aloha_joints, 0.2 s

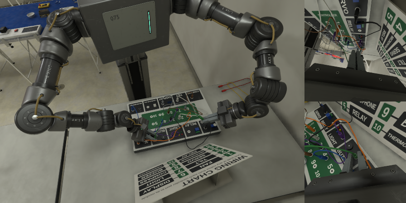R joints 75 30 -124 112 -4 -32 -97, 474 -55 64, 37 58 -72, 84 -54 0, 15. L joints 81 35 -99 73 -62 46 16, 525 186 167, -34 -69 -64, 90 -44 0, 2. Torso joints 795. Base. Camera 774 -129 831, -55 15 -82, 36 93 -6
[1.411, 0.620, -1.734, 1.270, -1.075, 0.803, 0.283, 0.02, 1.301, 0.532, -2.162, 1.948, -0.072, -0.559, -1.686, 0.14, 0.795, 0.000, 0.000, 0.000]

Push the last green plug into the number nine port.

[1.410, 0.619, -1.734, 1.270, -1.075, 0.803, 0.283, 0.00, 1.301, 0.532, -2.162, 1.947, -0.072, -0.559, -1.686, 0.24, 0.795, 0.000, 0.000, 0.000]
